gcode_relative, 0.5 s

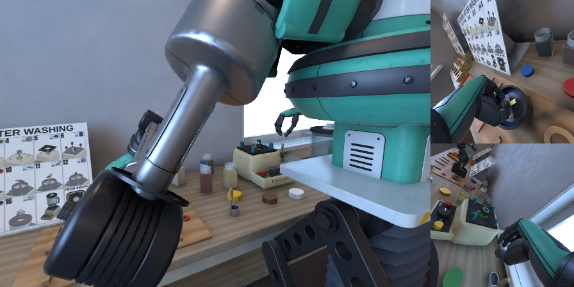R 539 -271 150, 12 24 -96, 42 87 26, 10, tips 15 35 124, 21 59 125, 4 60 125, -12 60 122, -27 62 109. L 364 402 75, 0 1 -100, -45 -89 -1, 14, tips 15 -27 124, 15 -68 126, 6 -43 74, -10 -40 66, -21 -39 59. Base. Camera -214 372 343, 90 -37 -24, -38 -92 -3

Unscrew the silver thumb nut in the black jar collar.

T1 G91 G1 X0.0 Y0.0 Z0.0 A0.0 B0.0 C0.0 S9.8
T2 G91 G1 X0.5 Y-0.8 Z0.3 A-0.1 B0.2 C-23.3 S13.9
